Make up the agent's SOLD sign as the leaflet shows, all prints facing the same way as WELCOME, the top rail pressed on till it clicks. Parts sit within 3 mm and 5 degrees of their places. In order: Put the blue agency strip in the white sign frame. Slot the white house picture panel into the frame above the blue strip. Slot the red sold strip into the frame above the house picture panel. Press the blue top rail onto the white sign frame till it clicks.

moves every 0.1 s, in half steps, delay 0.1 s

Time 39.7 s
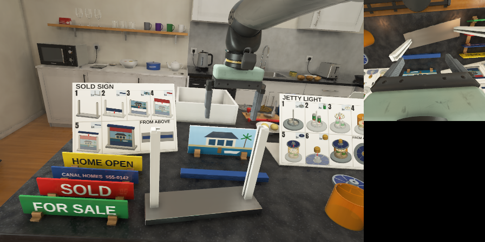C523 R535549375500600500400500499110e550482286

hold
R500496500
R500482500e500482500
R500466500e500464500
R500454500e500456500
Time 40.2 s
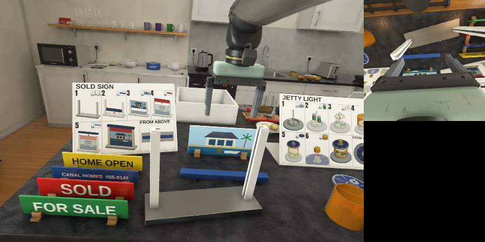C523 R535545375500600500400500499110e550478286

R500448500e500458500
R500452500e500460500
R500460500e500460500
R500462500e500460500
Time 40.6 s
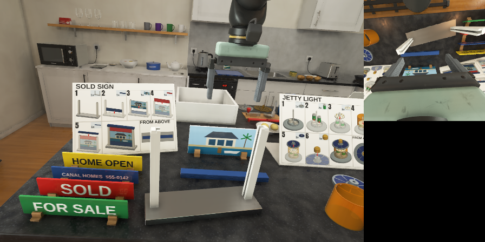C523 R535534375500600500400500499110e550469286

R500462500e500460500
R500470500e500460500
R500484500e500472500
hold
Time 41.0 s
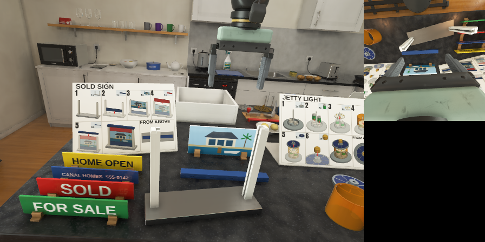C523 R535528375500600500400500499110e550461286

hold
hold
hold
R487510502500494500460
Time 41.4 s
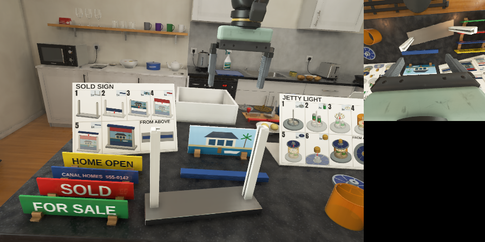C523 R535528375500600500400500499110e550461286

R470522505500486500460
R449534509500478500460
R433544510500470500470
R424552511500466500500
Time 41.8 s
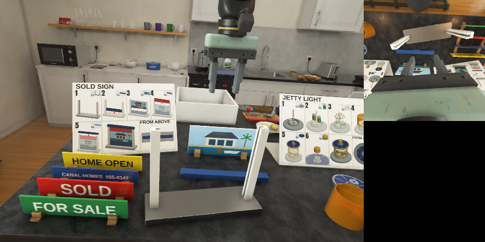C523 R525535376500600500402500482040e548462290

R422552512500464500500
R424552511500464500500
R422552512501466502500
R422554512501466502500
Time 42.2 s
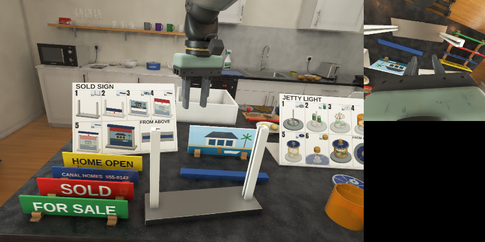C523 R507547379500600500410500456040e544465300

R422554512500466500500
R422552512500464500500
R424552511501464502500
R424552511501466502500
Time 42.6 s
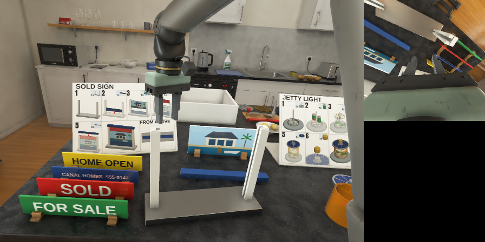C523 R490559382500600500426500433040e538471311

R422552512500466500500
R422552512500466500500
R424552511501466502500
R424554511501464502500
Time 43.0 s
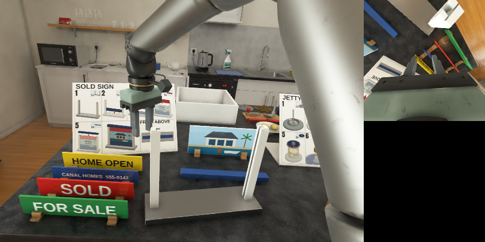C523 R473571384500600499446500416040e529479322

R422554512502464499500
R422554512502466499500
R424554511501466502500
R424554511501466502500
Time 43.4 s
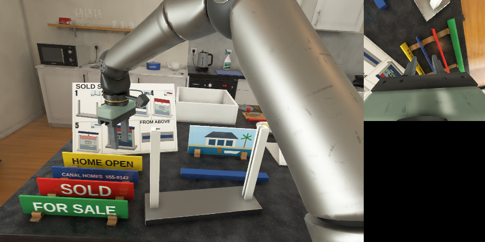C523 R455583387500600500471500404040e518492331

R425552513501466502500
R431552511501468502500
R442552509500474500500
R460546505500482500500
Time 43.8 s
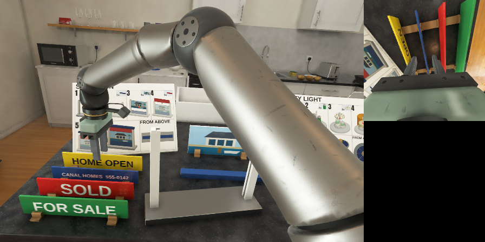C523 R440595389500600500494500400040e507506337

R478538503501490502500
R492520503
R498506501
R500500500500500500500
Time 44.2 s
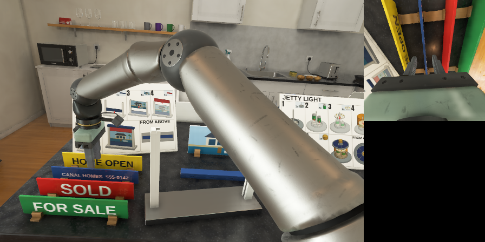C523 R437600390500600500499500400040e505511338

hold
R500502500
R500514500
R502528499
R499538498
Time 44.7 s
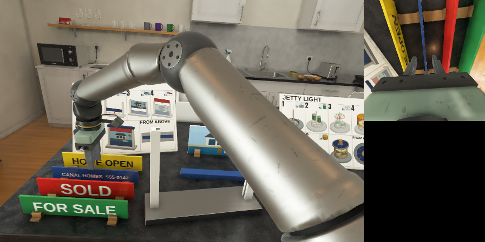C523 R437604390500600500499500400040e504512339

R499542498
R502540499
R502532499
R500518500
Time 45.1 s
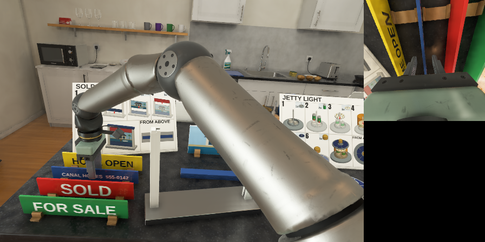C523 R437612389500600500499500400040e503515340

hold
hold
hold
R500500500500500500460
hold
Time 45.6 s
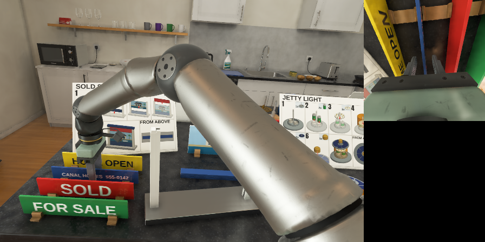C523 R437613389500600500499500400040e503516340

hold
hold
hold
hold
R500488500
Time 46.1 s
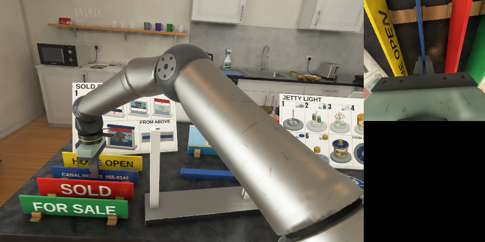C523 R437612389500600500499500400005e503516340

R500470500
R504452499500502500500
R510440501500504500500
R530436502500516500500
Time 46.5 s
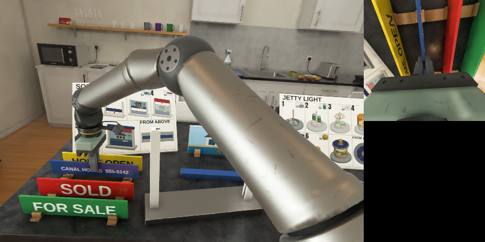C523 R439601389500600500496500400005e505511339

R560438501500532500500
R587442501499544498500
R595446500499550498500
R595450500500552500500
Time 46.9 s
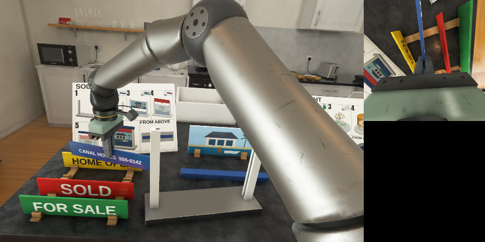C523 R458589390500600500462500408005e516495334

R597450499500554500500
R596450497499556498500
R593448492499558498500
R586448489499560498500
